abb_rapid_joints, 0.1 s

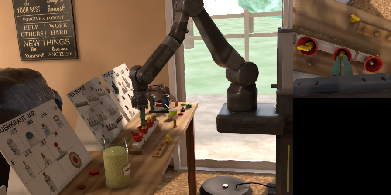R joints -42 46 87 0 47 -164, 477 291 899, 0 -1 -100, -44 90 0, 6. Torso joints 492. Base. Camera -114 1857 1409, 33 -92 -23, -94 -32 -7
MoveAbsJ [-42.4,46.2,87.2,-0.3,46.8,-163.7], vmax, fine, tool0;
g_MoveTo 6.0;
Set_torso [492.3];
Set_base [0.0,0.0,0.0];

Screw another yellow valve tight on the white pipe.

MoveAbsJ [-42.4,46.2,87.1,-0.2,46.9,-158.0], vmax, fine, tool0;
g_MoveTo 0.0;
Set_base [0.0,0.1,0.0];
